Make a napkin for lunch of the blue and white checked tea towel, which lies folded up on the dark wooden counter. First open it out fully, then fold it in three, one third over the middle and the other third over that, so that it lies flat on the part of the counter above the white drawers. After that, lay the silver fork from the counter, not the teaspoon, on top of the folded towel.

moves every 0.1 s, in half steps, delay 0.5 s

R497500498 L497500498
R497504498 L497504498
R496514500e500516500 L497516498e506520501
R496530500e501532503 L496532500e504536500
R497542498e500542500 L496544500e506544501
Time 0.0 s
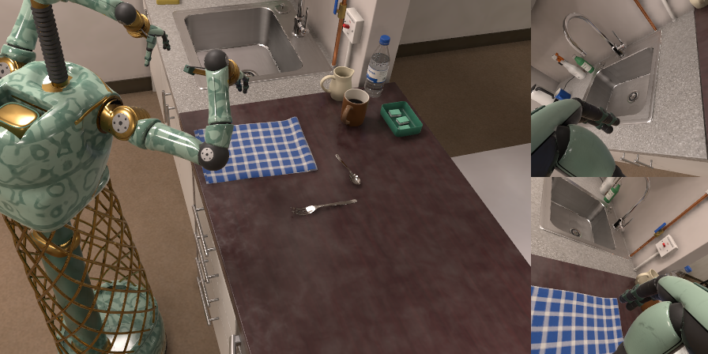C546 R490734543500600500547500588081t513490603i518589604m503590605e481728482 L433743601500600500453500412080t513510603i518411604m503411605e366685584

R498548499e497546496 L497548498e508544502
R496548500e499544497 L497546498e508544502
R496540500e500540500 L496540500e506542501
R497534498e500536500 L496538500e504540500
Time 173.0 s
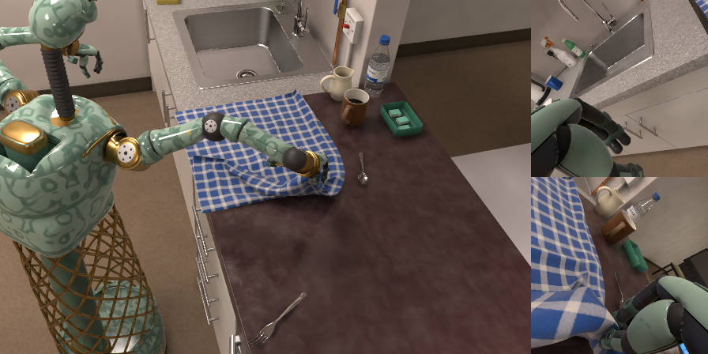C546 R549773510519598505558485580000t513530605i518542605m502542607e481730509 L379770613500600500438500421022t513478605i518443606m504443606e309736590

hold
hold
R499480513508500498500
R504458530514500496500
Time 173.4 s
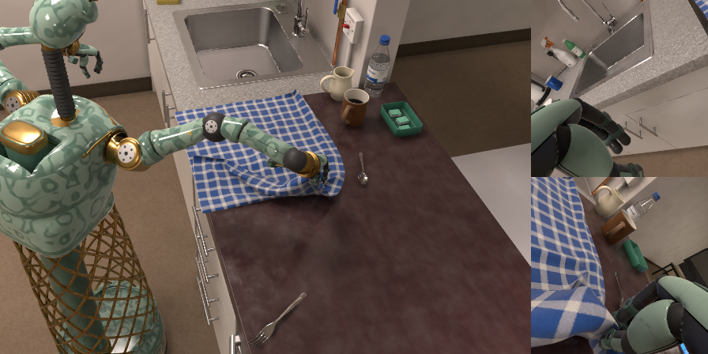C546 R549773510519598505558485580000t513530605i518542605m502542607e481730509 L379770613500600500438500421022t513478605i518443606m504443606e309736590

R506446538517500494500
R506442542522500494500
R509446549524500495500
R513456551524500493500
R518478554524500490500
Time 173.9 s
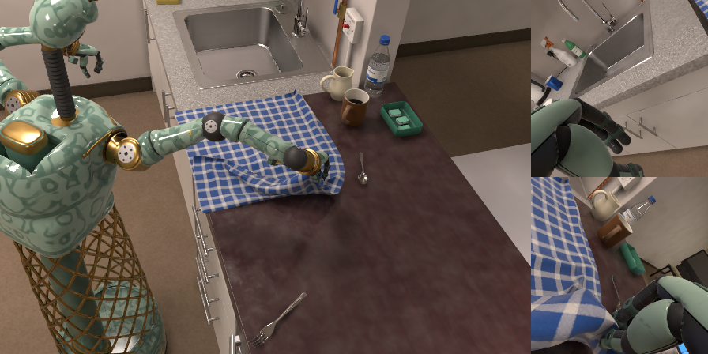C546 R551769513520598510558480579000t513530605i518542605m502542607e481730509 L379770613500600500438500421022t513478605i518443606m504443606e309736590

R523498557525500489500
R521514560526502490500
R517524560527502488500
R510534560526502487500e505514519
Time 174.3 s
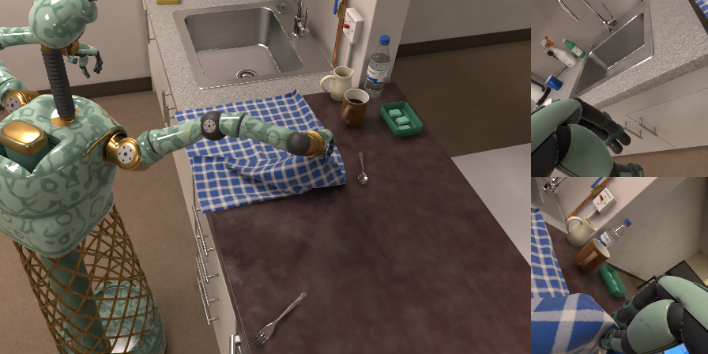C546 R554758524524594526557465574000t513530605i518542605m502542607e480729508 L379770613500600500438500421022t513478605i518443606m504443606e309736590

R505544560522502489500
R504550558516502493500
R505556553
R503560548
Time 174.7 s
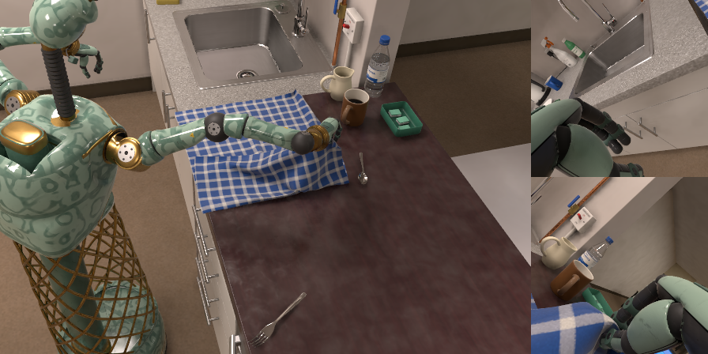C546 R560760539532584543554446565000t513531605i518542605m502542607e482733512 L379770613500600500438500421022t513478605i518443606m504443606e309736590

R502560542
R501552531
R499540518
R496522507
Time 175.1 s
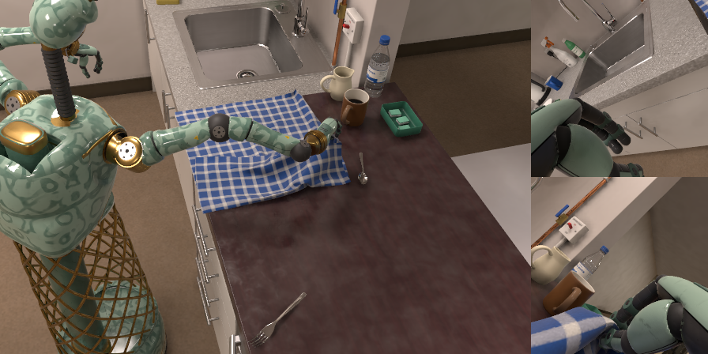C546 R562770552537577552551436557000t513531605i518542605m502542607e484739517 L379770613500600500438500421022t513478605i518443606m504443606e309736590

R493506501
hold
hold
hold
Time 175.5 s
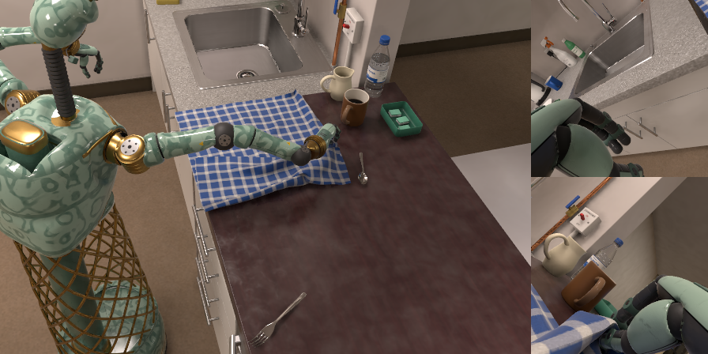C546 R564782560537577552551436558000t513531605i518542605m502542607e485749519 L379770613500600500438500421022t513478605i518443606m504443606e309736590

hold
hold
R492504507498496499500
R487508515495490497500
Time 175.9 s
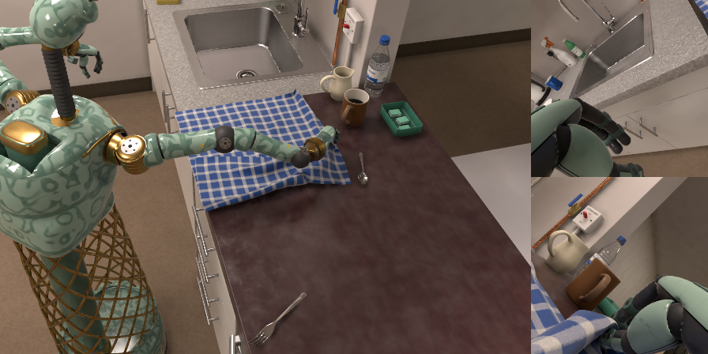C546 R563783560537577552551436558000t513531605i518542605m502542607e485750519 L379770613500600500438500421022t513478605i518443606m504443606e309736590

R483510518493488496500
R484510516493490496500
R488506509497494498500
hold
hold
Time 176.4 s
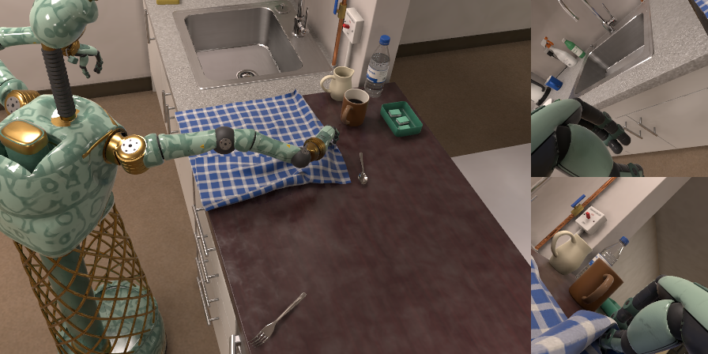C546 R563784562536578552549437561000t513531605i518542605m502542607e485752520 L379770613500600500438500421022t513478605i518443606m504443606e309736590

hold
hold
hold
R492496498
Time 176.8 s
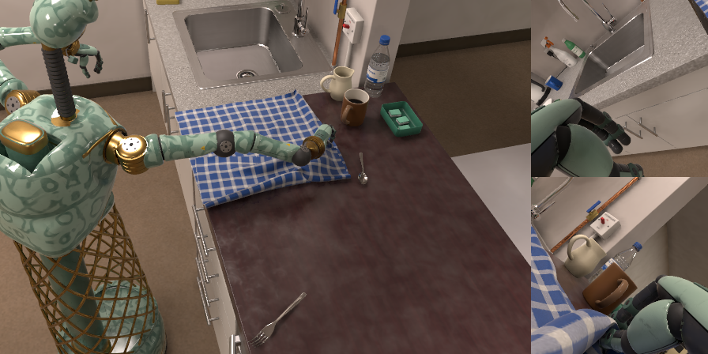C546 R561786564535579551545439565000t513531605i518542605m502542607e485754520 L379770613500600500438500421022t513478605i518443606m504443606e309736590

hold
hold
hold
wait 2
Rt505537479i498479488m502486491
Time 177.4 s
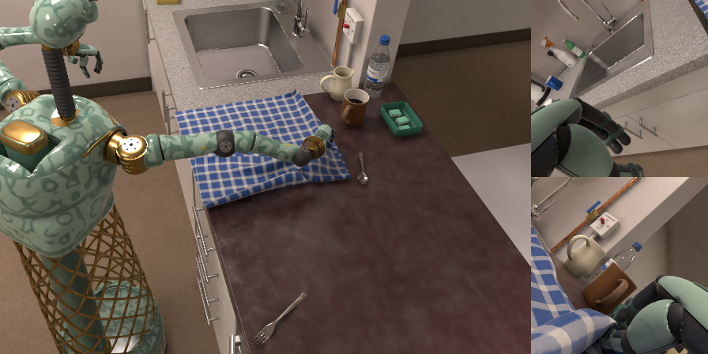C546 R561786564535579551545438565000t513531605i518542605m502542607e485753520 L379770613500600500438500421022t513478605i518443606m504443606e309736590

Rt502518492i499496497m501500496
Rt500494498i500515501m501516498
Rt500484499i500519500m500519499
Rt500479500i501522499m501516499
Rt500485501i500513499m500511500
Rt500495500i500505500m500505500
Rm500502500
Rt500501500
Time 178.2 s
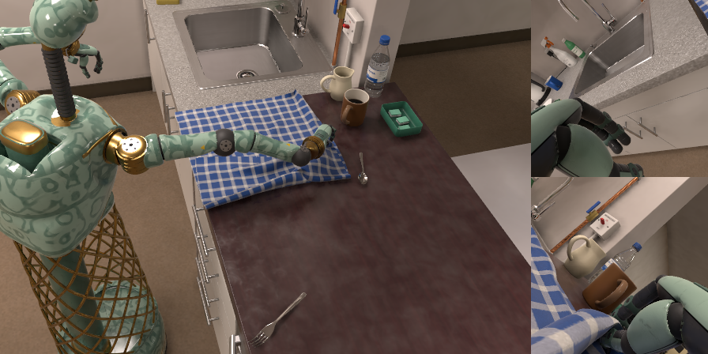C546 R561786564535579551545438565005t513532603i517548606m503550605e485753520 L379770613500600500438500421022t513478605i518443606m504443606e309736590

Ri500499500
R494488499
R494470499
R493458501
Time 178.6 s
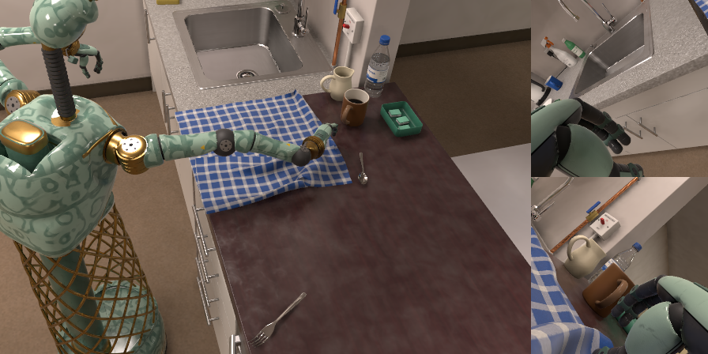C546 R561786564535579551545438565037t513515604i518564605m504564605e485753520 L379770613500600500438500421022t513478605i518443606m504443606e309736590

R491456500
R485458498497498501500
R474462497494498503500
R458466493487496507500
R439468486480492512500
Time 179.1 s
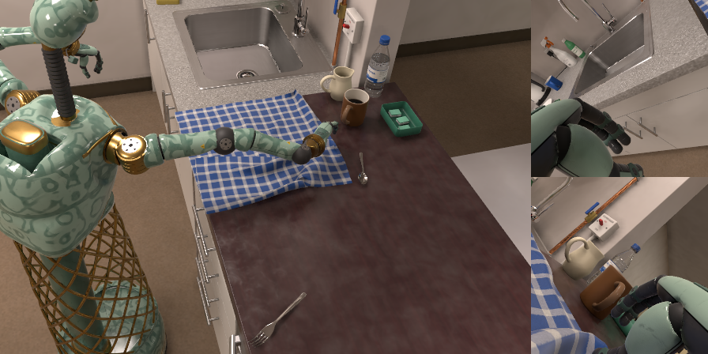C546 R561782564535579551545438565036t513515604i518564605m504564605e485749521 L379770613500600500438500421022t513478605i518443606m504443606e309736590

R425468483476492514500
R419468480475492516500
R424470480476492514500
R434476483479492513500
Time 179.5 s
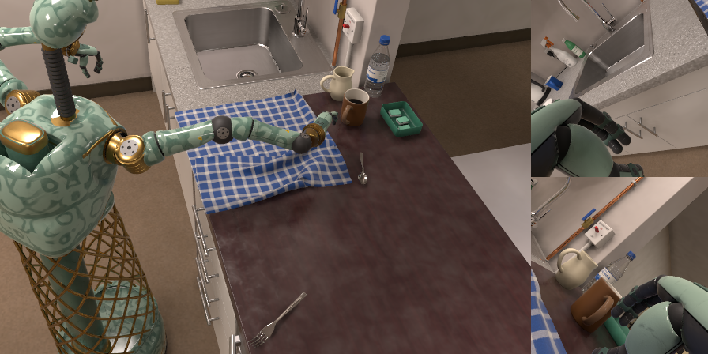C546 R558773564532581548545442568036t513515604i518564605m504564605e482737523 L379770613500600500438500421022t513478605i518443606m504443606e309736590

R451484489485494510500
R478494494493496505500
hold
R499502497499500502500
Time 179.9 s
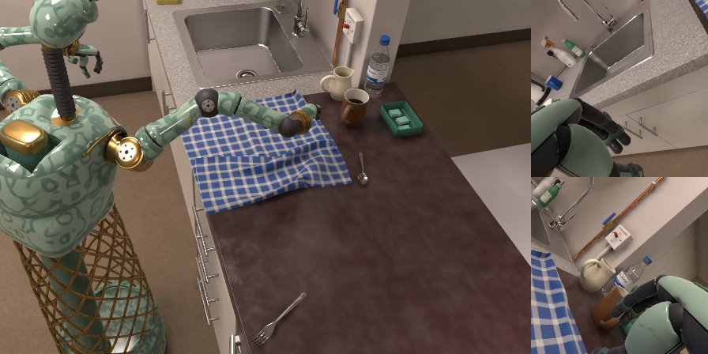C546 R542766560521591535546459579036t513515604i518564605m504564605e471721528 L379770613500600500438500421022t513478605i518443606m504443606e309736590

R498500499
hold
hold
hold
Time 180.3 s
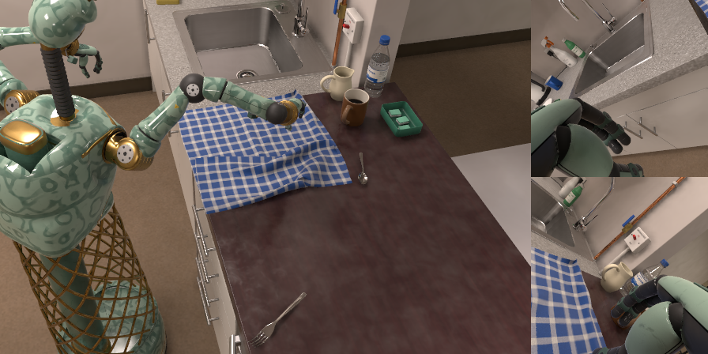C546 R534764558515595527545469584036t513515604i518564605m504564605e467718530 L379770613500600500438500421022t513478605i518443606m504443606e309736590

hold
R500500500
hold
hold
hold
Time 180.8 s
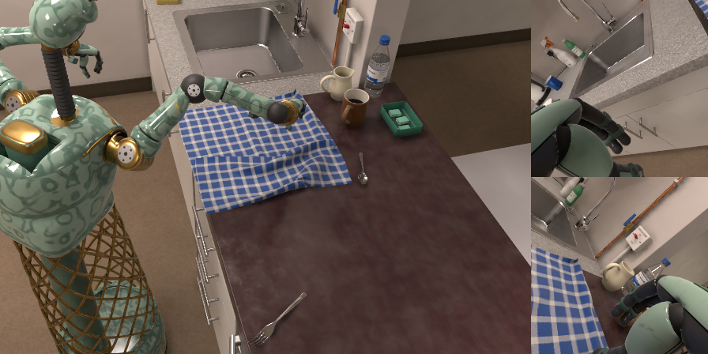C546 R534764558514595527545469584036t513515604i518564605m504564605e467718530 L379770613500600500438500421022t513478605i518443606m504443606e309736590

R500504500497494494500t500498500i500502500m500502500
R504510505492486486500
R508514507489482482500
R511516509487480479500
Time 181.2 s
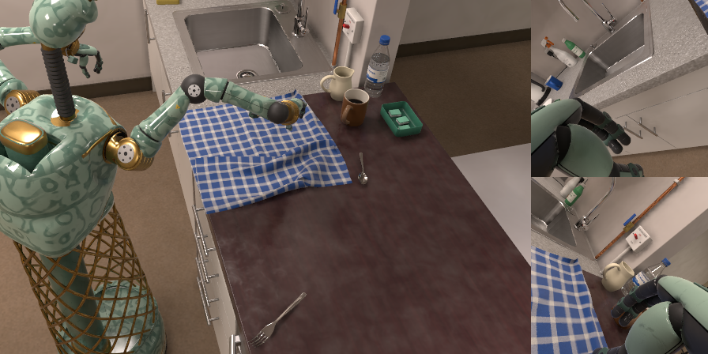C546 R534764558514595527545469584036t513515604i518564605m504564605e467718530 L379770613500600500438500421022t513478605i518443606m504443606e309736590

R511518509485478478500
R511518509485478478500
R509518508486478476500
R509518508486476476500
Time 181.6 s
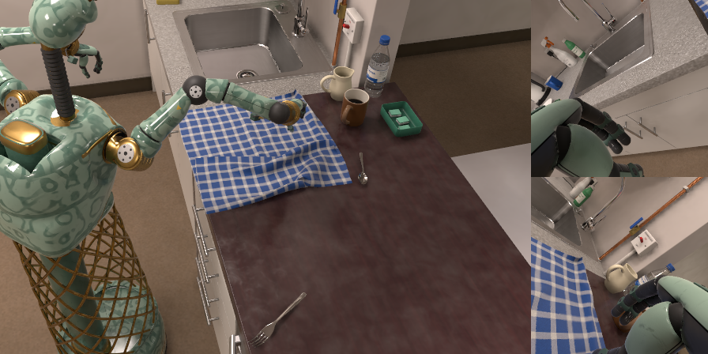C546 R536766559520595523535471589039t513514604i518565605m504566605e469720530 L379770613500600500438500421022t513478605i518443606m504443606e309736590

R512518507485476478500
R512520507485478478500
R515524511489478475500
R516528512493476476500
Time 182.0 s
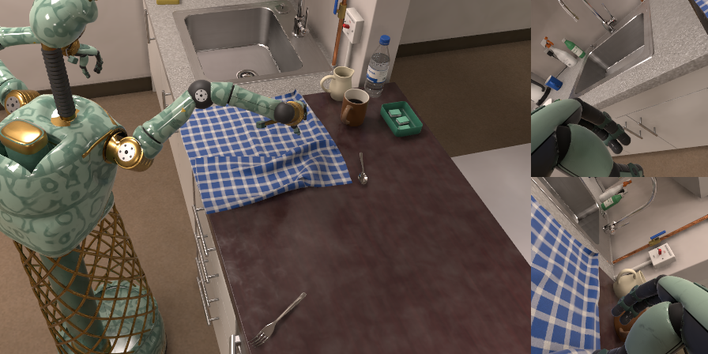C546 R540770561533593517515477596040t513513604i518566605m504566605e471724531 L379770613500600500438500421022t513478605i518443606m504443606e309736590

R519532511495476476500
R521532512497478477500
R517526510498482483500
R512518507498486487500
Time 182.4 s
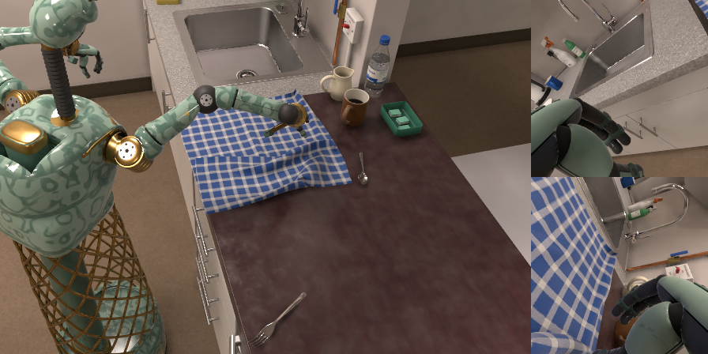C546 R544775563547587514494487599040t513513604i518566605m504566605e474729532 L379770613500600500438500421022t513478605i518443606m504443606e309736590

R503510502
R496502500
R494498499501500498500
hold
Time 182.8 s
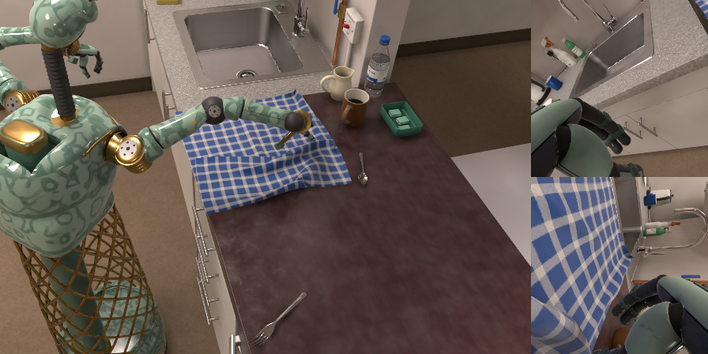C546 R549782566557580520475493597040t513513604i518566605m504566605e479738530 L379770613500600500438500421022t513478605i518443606m504443606e309736590

hold
hold
hold
hold
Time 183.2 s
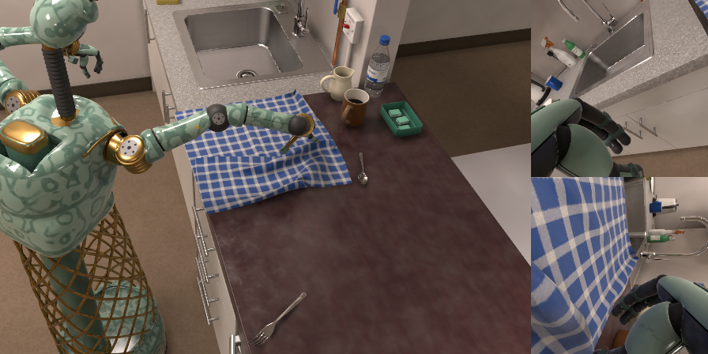C546 R550783567559578522472494596040t513513604i518566605m504566605e480740529 L379770613500600500438500421022t513478605i518443606m504443606e309736590

R493498496
hold
R494498499
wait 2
R496520495
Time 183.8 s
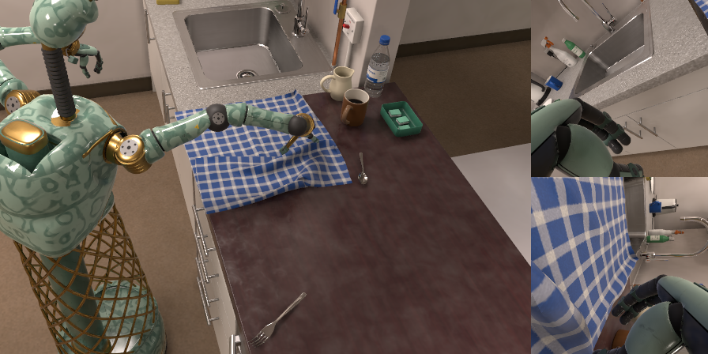C546 R550783566559578522472494596040t513513604i518566605m504566605e480740529 L379770613500600500438500421022t513478605i518443606m504443606e309736590

R497540494
R497540494
R496528495
R495514497
hold
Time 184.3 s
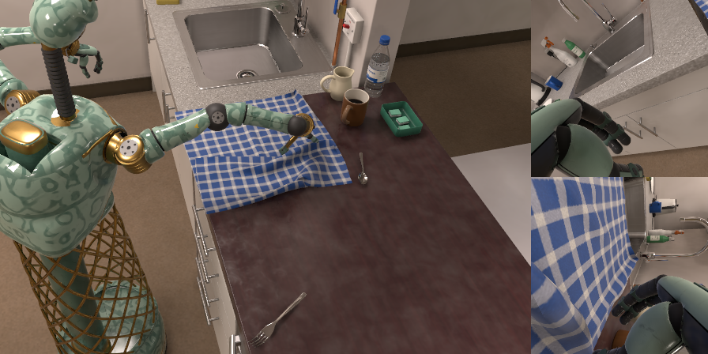C546 R550783566559578522472494596040t513513604i518566605m504566605e480740529 L379770613500600500438500421022t513478605i518443606m504443606e309736590

hold
hold
hold
R497500498
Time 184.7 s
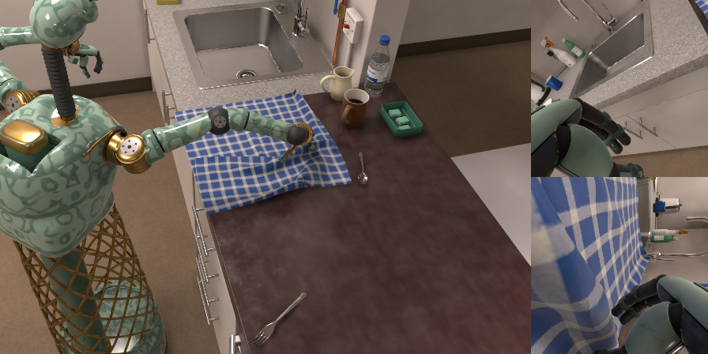C546 R550791566559578522472494596040t513513604i518566605m504566605e481744529 L379770613500600500438500421022t513478605i518443606m504443606e309736590

Rt500505500i500495500m500495500
hold
Rt500505500i500495500
Rt500504500i500495500m500495500
Rt500504500i500495500
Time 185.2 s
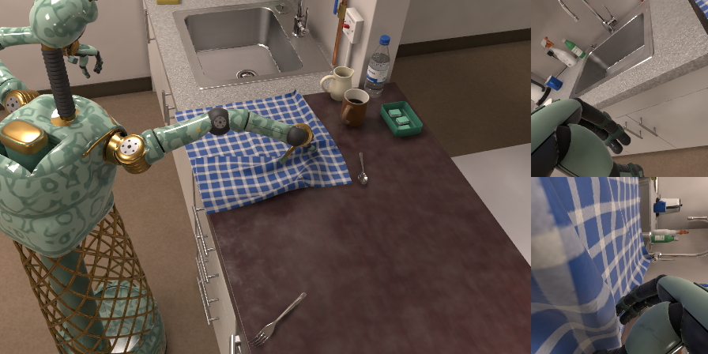C546 R550791566559578522472494596040t513513604i518566605m504566605e481744529 L379770613500600500438500421022t513478605i518443606m504443606e309736590

Rt500504500i500495500m500496500
Rt500504500i500495500m500495500
Rt500504500i500495500
Rt500504500i500495500m500495500
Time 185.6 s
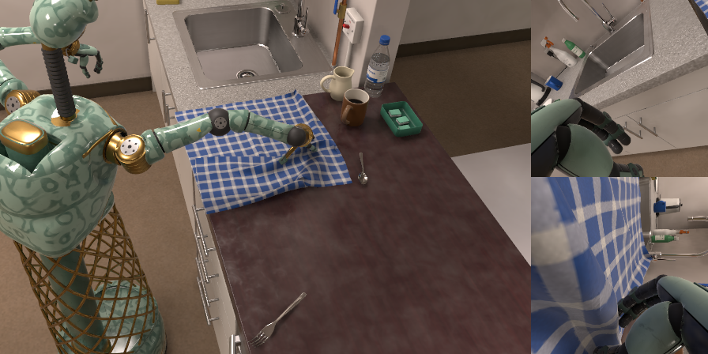C546 R551792566559578522472494596030t513518604i518560605m504561605e481744529 L379770613500600500438500421022t513478605i518443606m504443606e309736590

Rt500504500i500495500m500495500
Rt500504500i500495500m500495500
Rt500505500i500495500m500495500
Rt500505500i500494500m500495500
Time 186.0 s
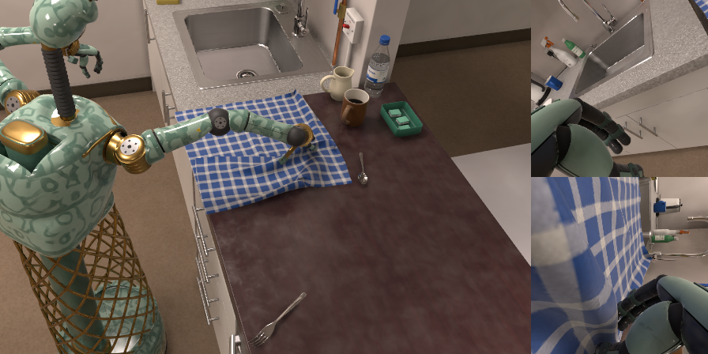C546 R550792566559578522472494596020t513522604i518554605m504555605e481744529 L379770613500600500438500421022t513478605i518443606m504443606e309736590

Rt500505500i500494500m500495500
Rt500505500i500493499m500495500
Rt500506500i500493498m500495500
Rt500507500i500493498m500495500
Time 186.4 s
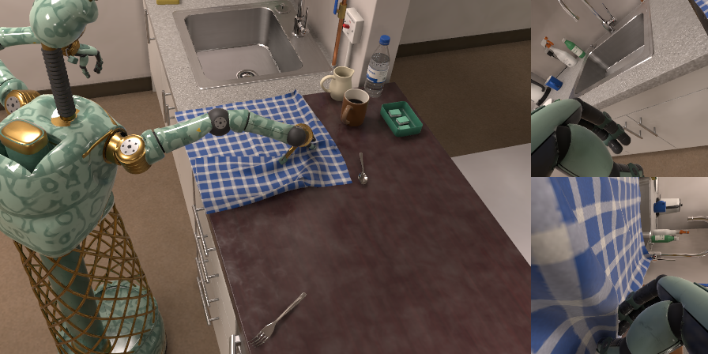C546 R550792566559578522472494596010t513526605i518549606m504550605e481744529 L379770613500600500438500421022t513478605i518443606m504443606e309736590

Rt501508499m500495499
Rt502512496i499493497
Rt504528488i497484492m501491495
Rt506540478i496476486m501486492
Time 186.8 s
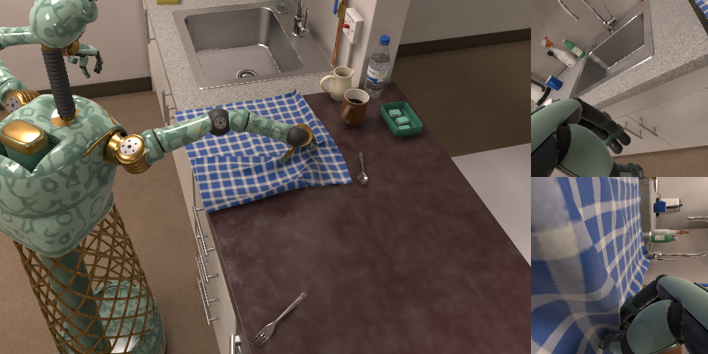C546 R550791566559578522472494596001t512530605i518544606m504544605e481744529 L379770613500600500438500421022t513478605i518443606m504443606e309736590

Rt507542475i495474484m501485491
hold
hold
hold
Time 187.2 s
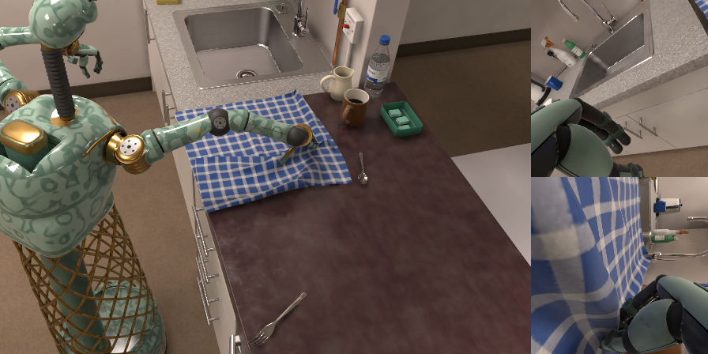C546 R550791565559578522472495596000t512531606i518541605m504542606e481744529 L379770613500600500438500421022t513478605i518443606m504443606e309736590

R497480494
R497458489
R497448494
R498448499502498501500
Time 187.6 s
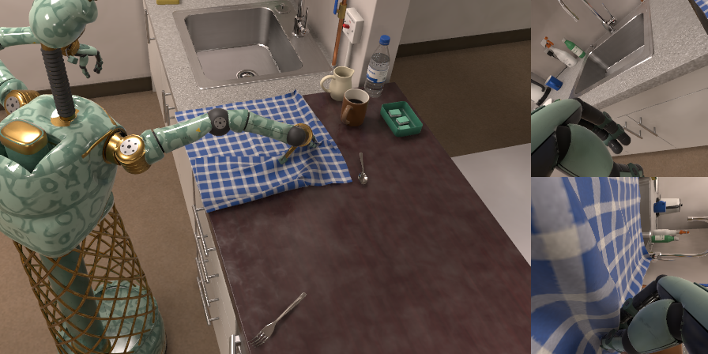C546 R550791566559578522472495596000t511531606i518540605m503542606e481744529 L379770613500600500438500421022t513478605i518443606m504443606e309736590

R497466501
hold
hold
R495500497501500498500
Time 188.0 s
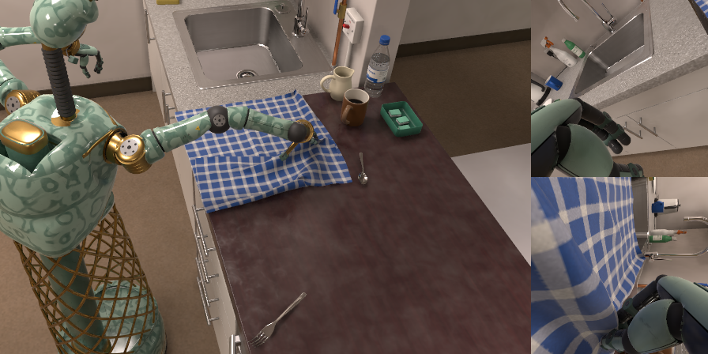C546 R551784564559578522472494596000t511531606i518541605m503542606e481740529 L379770613500600500438500421022t513478605i518443606m504443606e309736590

R495498497
hold
hold
hold
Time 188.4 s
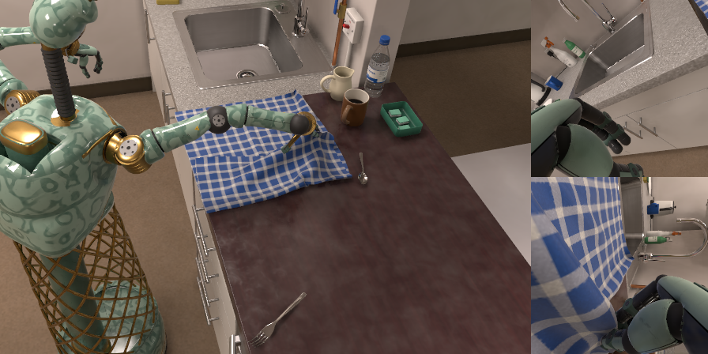C546 R551780565558578523471494596000t511531606i518541605m503542606e481740527 L379770613500600500438500421022t513478605i518443606m504443606e309736590

hold
R493502517499498497500
R490504531501496494500
R491510525501496494500
R493516512
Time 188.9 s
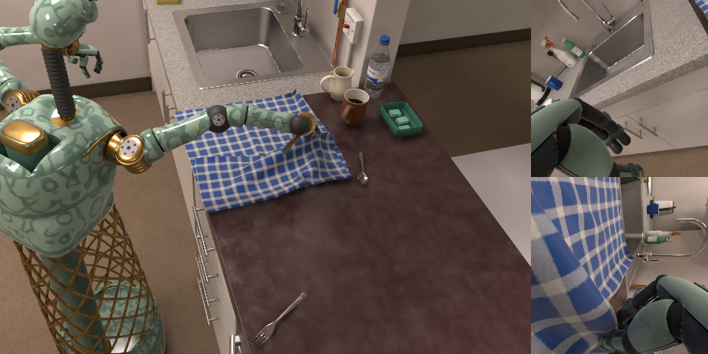C546 R551780565559578523471494596000t511531606i518541605m503542606e481740527 L379770613500600500438500421022t513478605i518443606m504443606e309736590

R497514498502500501500
R500510488503502504500
R501508482503502506500
R501506482505502507500
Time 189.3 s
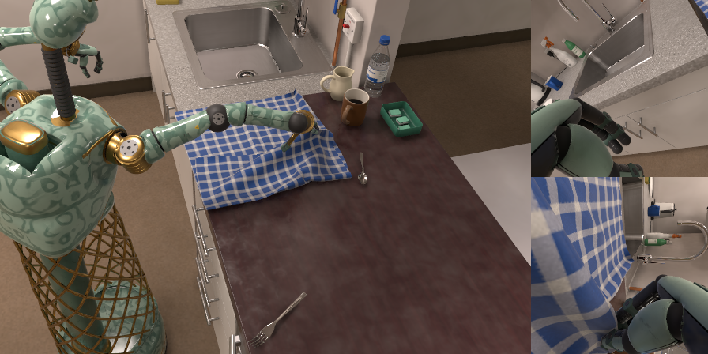C546 R550781569561576524469494595000t511531606i518541605m503542606e480741530 L379770613500600500438500421022t513478605i518443606m504443606e309736590

R500510484504504505500
R499514486503502504500
R498518487
R498520487
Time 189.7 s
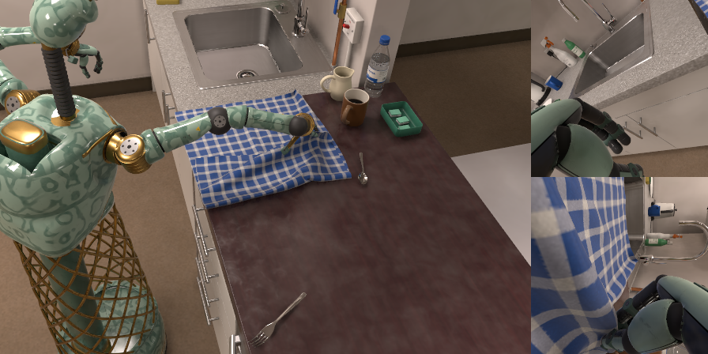C546 R551784568559577525470492595000t511531606i518541605m503542606e482744528 L379770613500600500438500421022t513478605i518443606m504443606e309736590

R496512491
hold
hold
hold
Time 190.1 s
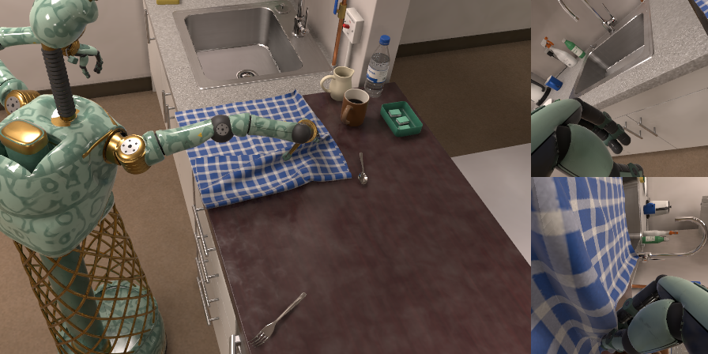C546 R552787565557578526471489595000t511531606i518541605m503542606e484747525 L379770613500600500438500421022t513478605i518443606m504443606e309736590

hold
hold
R493498501
hold
hold
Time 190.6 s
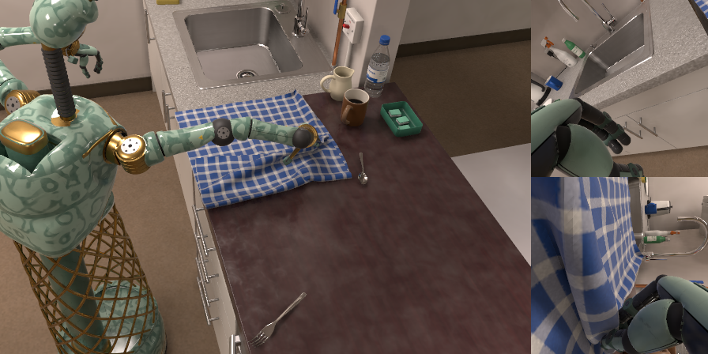C546 R552789564557578526471489595000t511531606i518541605m503542606e484748525 L379770613500600500438500421022t513478605i518443606m504443606e309736590

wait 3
Rt506538479i496478487m502488493
Rt504520491i498493496m501500497
Rt502497498i500511500m501512499
Rt502488499i500517500m501513499
Rt502485499i500518499m501516500
Rt501487500i500513500m500509501
Rt500495500i500504500
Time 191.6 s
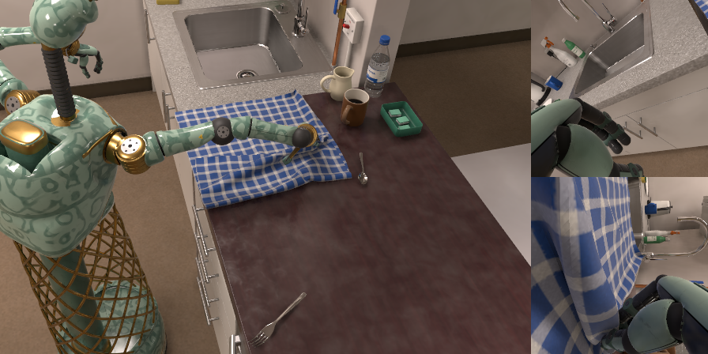C546 R552789565557578526471489595000t511532605i518541605m503542606e484748525 L379770613500600500438500421022t513478605i518443606m504443606e309736590

Rt500500501
R492488498
R490468497t500501500i500499500m500499500
R488454498
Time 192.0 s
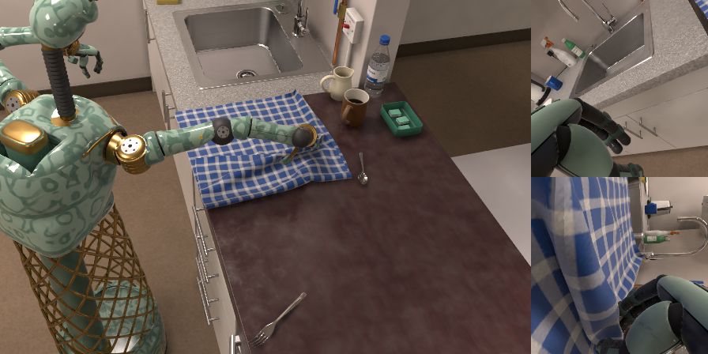C546 R552789565557578526471489595026t513520604i518559605m504558605e484748525 L379770613500600500438500421022t513478605i518443606m504443606e309736590

R485452498
R481456501499502502500t500495500i500505500m500505500
R473462503497504510500
R457468508495504518500m500505500
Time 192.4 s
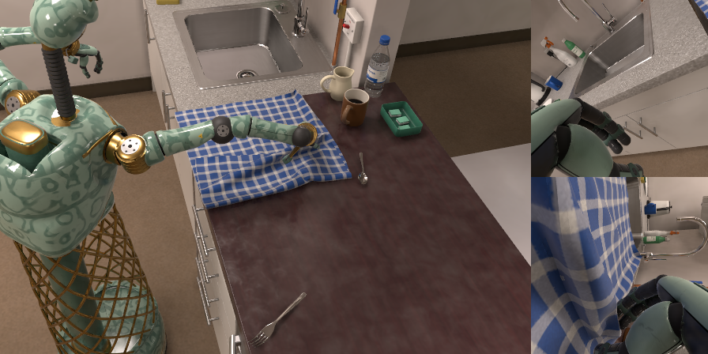C546 R552786565557578526471489595027t513520605i518559605m503559605e483745525 L379770613500600500438500421022t513478605i518443606m504443606e309736590

R441470511494506524500
R431468512492510530500
R426468514491510532500
R430472511491508529500e467466518
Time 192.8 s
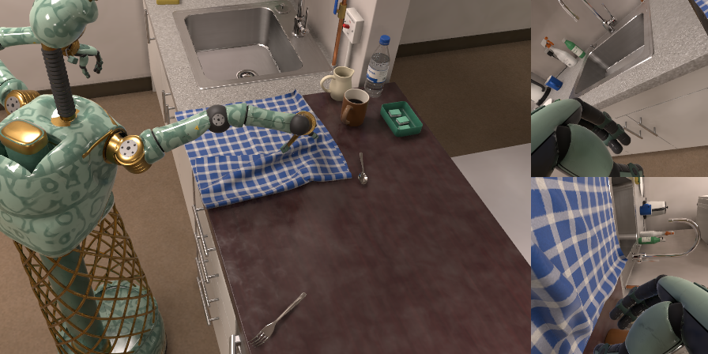C546 R548776565554580524473489596033t513517604i518562605m503562605e480737528 L379770613500600500438500421022t513478605i518443606m504443606e309736590

R440476510492506527500
R458484506494504519500
R480494503497502510500
hold
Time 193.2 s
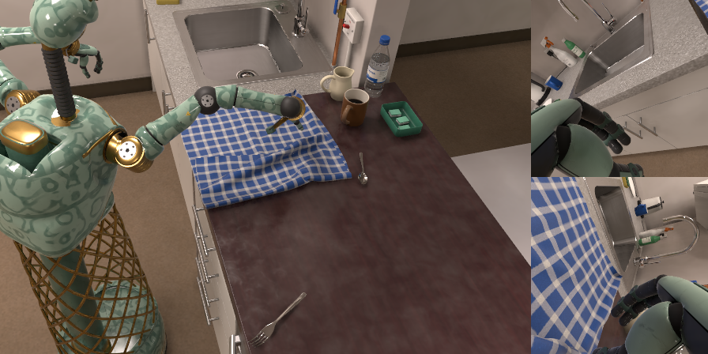C546 R534770568537591517481490598036t513515604i518564605m503564606e471727534 L379770613500600500438500421022t513478605i518443606m504443606e309736590

hold
hold
hold
hold
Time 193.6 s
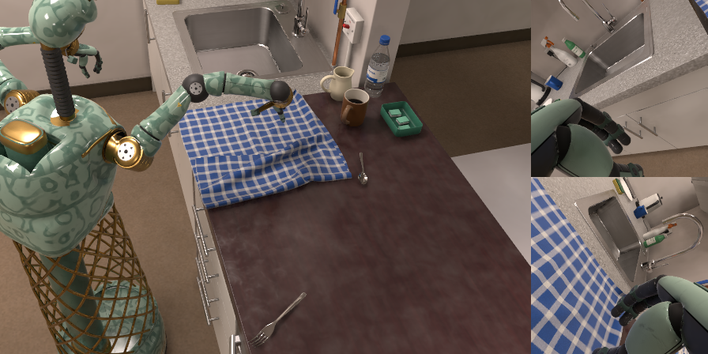C546 R525766570525596511486492599036t513515604i518564605m503564606e467722536 L379770613500600500438500421022t513478605i518443606m504443606e309736590

R499500497
hold
hold
hold
R490510476497496505500t500494500i500506500m500505500
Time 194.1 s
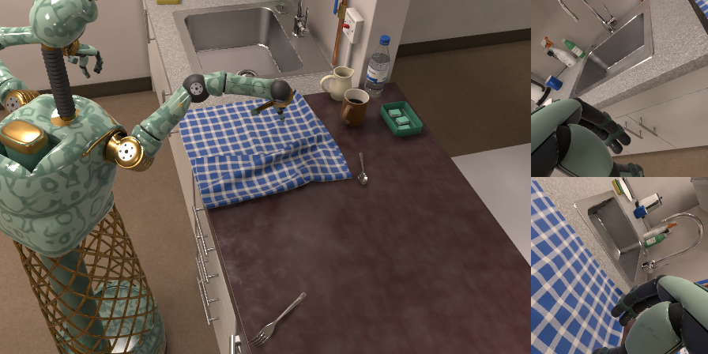C546 R525766570524596511486492599036t513515604i518564605m503564606e467723536 L379770613500600500438500421022t513478605i518443606m504443606e309736590

R484522454495492513500
R479530440493488517500
R476534432491486520500
R477536427490486522500m500501500
R476540429488486521500
